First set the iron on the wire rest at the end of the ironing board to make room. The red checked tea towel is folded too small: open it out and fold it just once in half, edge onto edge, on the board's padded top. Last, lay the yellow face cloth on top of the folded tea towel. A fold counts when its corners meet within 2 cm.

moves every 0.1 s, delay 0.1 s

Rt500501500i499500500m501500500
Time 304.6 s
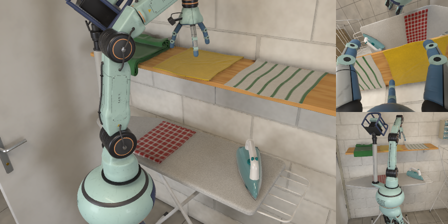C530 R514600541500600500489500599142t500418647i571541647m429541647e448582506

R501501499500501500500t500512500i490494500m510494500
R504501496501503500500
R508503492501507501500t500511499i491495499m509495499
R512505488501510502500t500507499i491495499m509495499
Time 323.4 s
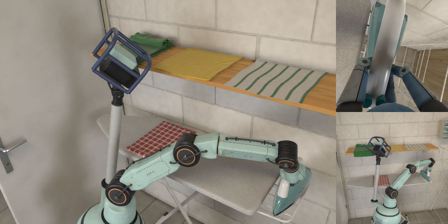C530 R611730484538586534562504421023t500490637i479496632m518479629e504681486

Rt501509495
Rt501509495m502502499
Rt501509495
Rt501509495
R500504499500500500500t501506499i491491488m501501500
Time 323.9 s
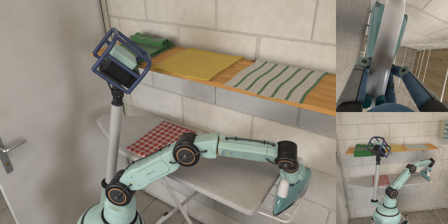C530 R611730484538586534561504421024t500491637i478495632m518479629e504681486

Rt500503499i497496496m500501500
Rt500499500i501501500m499501500
Rt500498503i503501501m497502501
Rt500497505i505501501m495503502
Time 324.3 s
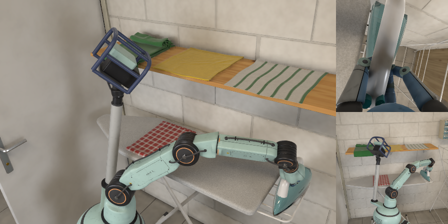C530 R611731484539586533561503421023t500490636i479497632m518479628e503681486

Rt500464516i531515509m465523514
Rt500436513i543521512m440539515
Rt500418504i555525511m436541515
Rt500418489i544518507m453533512
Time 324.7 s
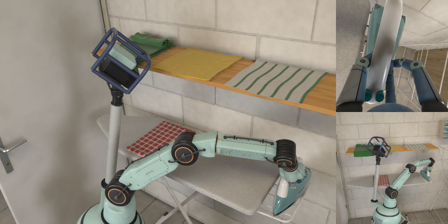C530 R611728483540585533561502421029t500462650i509512643m486501641e503680486

Rt500454483i529511502m479518503
Rt500498499m494508502
Rt500516508
Rt500518509i503501500
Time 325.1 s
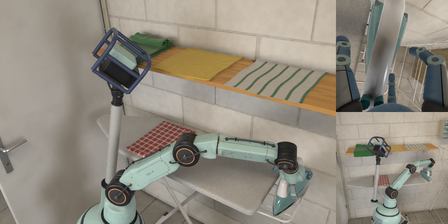C530 R611731483538586534561503421118t500404640i545526647m454526647e504681486

Rt500513504
Rt500511501
Rt500510500
Rt500510500
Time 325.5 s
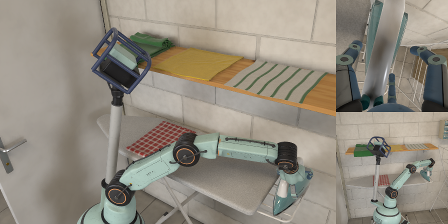C530 R611731483538586534561504421107t500423647i546527647m454527647e504681486

Rt500509500
Rt500509500
Rt500509500
Rt500510500
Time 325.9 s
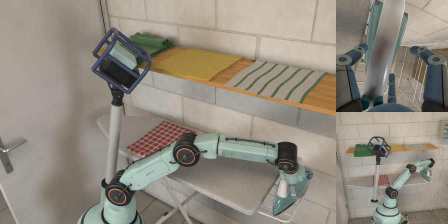C530 R611731483538586534561504421099t500435647i546527647m454527647e504681486

Rt500510500
hold
hold
R500499500
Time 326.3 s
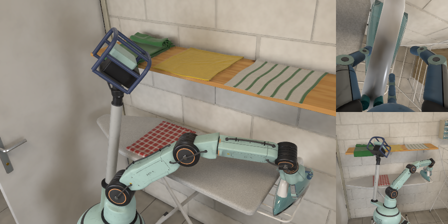C530 R611731483538586534561504421092t500445647i546527647m454527647e504681486

R498494499
R496488498
R494478497
R492469496
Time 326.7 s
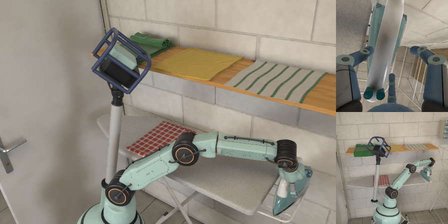C530 R610728483538586534561504421092t500446647i546527647m454527647e503680486

R489462495
R488459494
R488461493
R488466493
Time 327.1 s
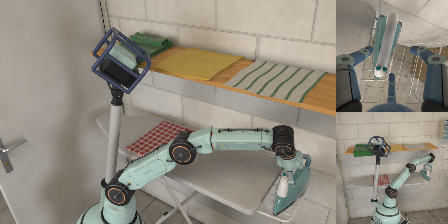C530 R605710481539586534561503421092t500446647i547527647m454527647e501678485

R490474495
R493484497
R497493498
hold
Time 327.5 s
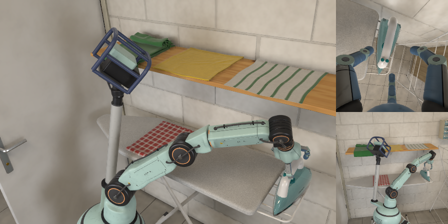C530 R601700479539586534561503421092t500446647i547527647m454527647e500678483

hold
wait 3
R501500500
hold
hold
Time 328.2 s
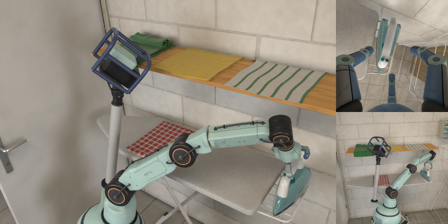C530 R602700478538586534561504421092t500446647i547527647m454527647e501679482

hold
R496501504499498500500t500487500i512507500m488507500
R490501509499495499500t500475500i522513500m478513500
R479501516498491497500t500476500i523513499m477513499
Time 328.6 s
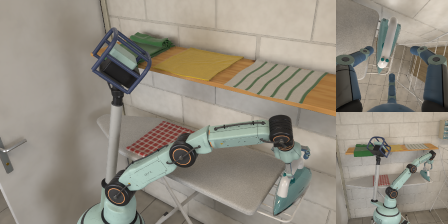C530 R601701479538586534562503422096t500444647i548528647m452528647e500678483

R470502522497488496500t500485500m485509499
R464503527496486496500t500492499
R461505529495484496500
R460507531495483496500t500499499
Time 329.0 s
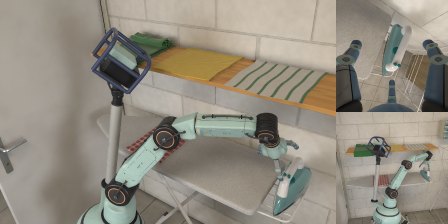C530 R589702489537586537575496434142t500419647i571540646m429541646e485662491

R462508533495484497500
R465512534493484498500t500501500
R467516536492484499500
R469518537492484500500
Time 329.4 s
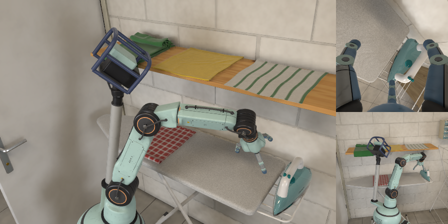C530 R573706504532587537588486455142t500418646i571541646m429541647e467652500

R470520538491484500500
R470520538491485500500
R470520537492485500500
R470520538492485500500
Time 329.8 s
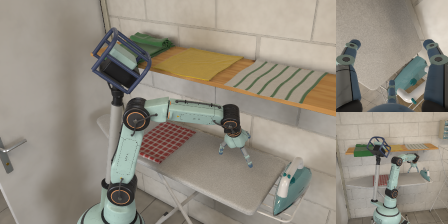C530 R559715521525592532596481480142t500418646i571541646m429541647e457648503

R470519539491485500500
R470517539492485500500
R470515539493485501500
R470512540493486502500
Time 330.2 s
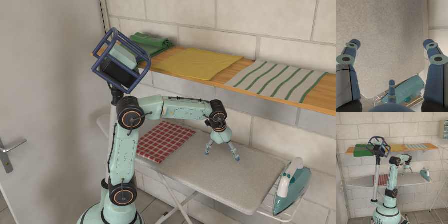C530 R546724538519595524598479505142t500418646i571541646m429541647e451647503

R470510542493486503500
R469508543493486503500
R469508543494487503500
R470508542494487503500
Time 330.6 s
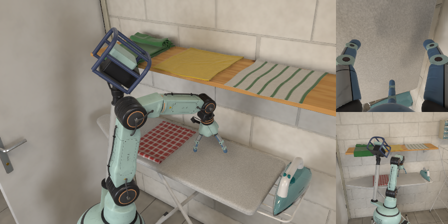C530 R532728557511598516595484528142t500418646i571541646m429541647e452647503

R470507542494487503500
R469507543494486504500
R469508543494486504500
R470508542494487504500
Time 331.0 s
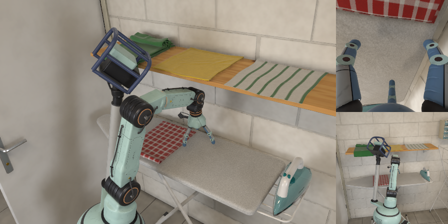C530 R518732576505600507587492549142t500418646i571541646m429541647e458649509

R470507541494488504500
R471505539494489505500
R471504538495489506500
R472504536495490506500
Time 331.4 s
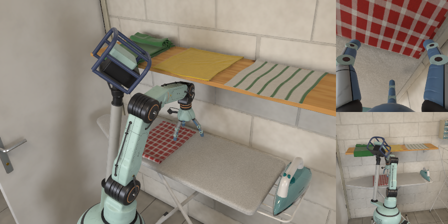C530 R505735594498600497577503564142t500418646i571541646m429541647e463653522

R473503534494491506500
R475502532494491506500
R478502527496493505500
R484502520497495504500
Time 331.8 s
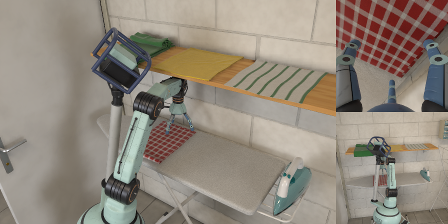C530 R494736609490599487566516574142t500418646i571541646m429541647e465659538

R490501512498497503500
R495501506
hold
hold
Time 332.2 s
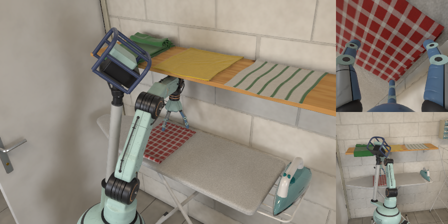C530 R488736615487598484561521577142t500418646i571541646m429541647e465663545

hold
R500500500500499500500
R500501500
R500502500500500500500
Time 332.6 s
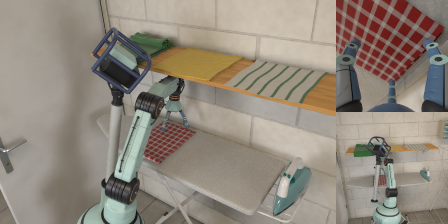C530 R488736615487598484560521577142t500418646i571541646m429541647e465663545

R500505499
R500508499
R500509499
R499509498
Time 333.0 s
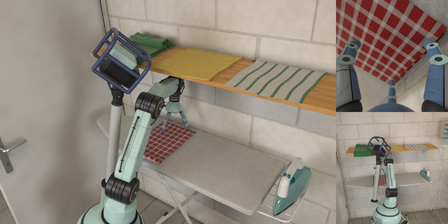C530 R488738615487598484560521577142t500418646i571541646m429541647e466663545

R499508498
R500506499
hold
hold
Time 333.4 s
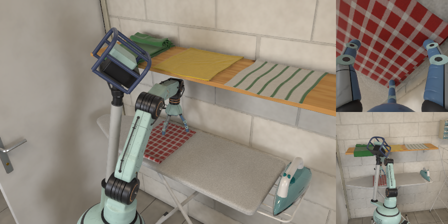C530 R488742614487598484560521577142t500418646i571541646m429541647e466663545

R500502500
Ri499501501
R500502500
R500503500
R500504500
R500505500
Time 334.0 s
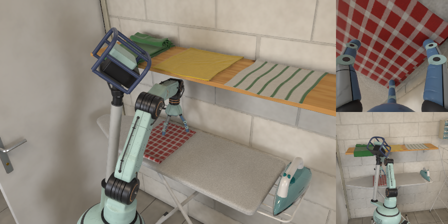C530 R488742614488598484560520577142t500418646i571541647m429541647e466663545

R500506500
R499506500
R498506498i499501500
R497506496
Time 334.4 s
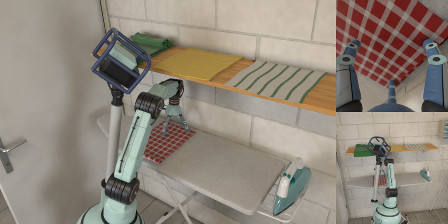C530 R488742614488598485560519577142t500418646i571541647m429541646e466663544

R494506492
R491506488m501497501
R488506485i499496501
R486505483i498494502m502494502
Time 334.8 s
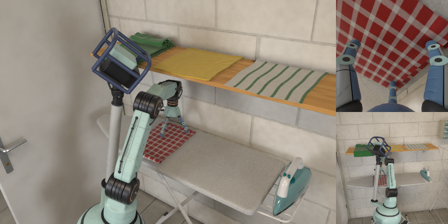C530 R485743611489598486561518577142t500418646i572546645m427546645e464661541

R487505483i498493502m503493502
R489505485i497492503m503492503
R491504489i497491503m503491503
R493504493i496491503m503491503
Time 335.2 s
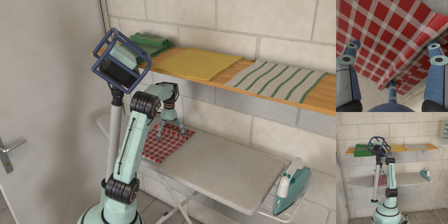C530 R481743605489598486561518577142t500418646i572545645m428544645e462657535

R496502496i497490503m503491503
R498498498i497491503
R501493501i497493502m504494502
R504488505
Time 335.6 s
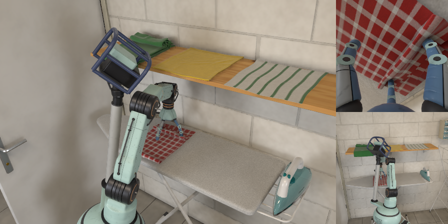C530 R480742604488598485561520577142t500418646i571537647m429537647e462656534

R509487512i499500500m500503500
R513490517i501505499m498505499
R515496520m498505498
R515500520i502505499m499503499
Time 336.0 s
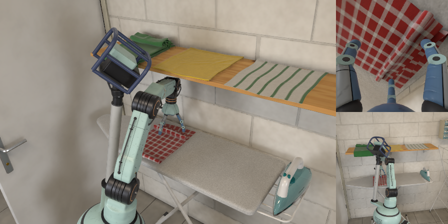C530 R484737609487598484560521577142t500418646i569538648m430539648e463659538

R511501516
R508501510
R504500504
R501500501
